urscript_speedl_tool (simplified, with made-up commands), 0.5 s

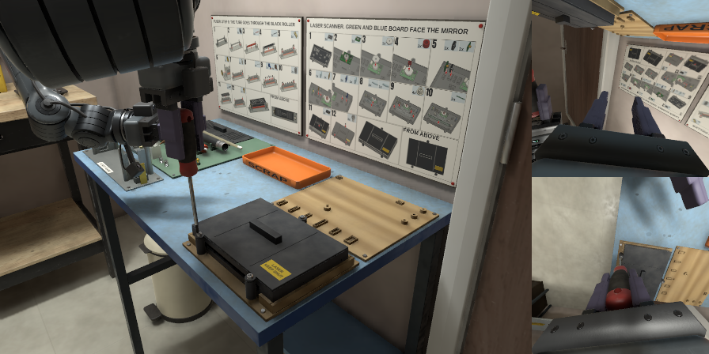R -126 197 553, 0 100 0, 53 0 85, 31. L -141 222 733, 99 0 -11, 11 0 99, 44. Base. Camera 385, -1 41 91, 100 3 0

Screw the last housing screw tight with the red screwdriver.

right: speedl(in_tool([-0.005, -0.009, 0.000, 0.00, 0.00, -2.13]), a=5)
right: rq_move(255)
left: speedl(in_tool([0.000, 0.000, 0.000, 0.00, 0.00, 0.00]), a=5)
left: rq_move(137)
set_base([0.000, 0.000, 0.000])
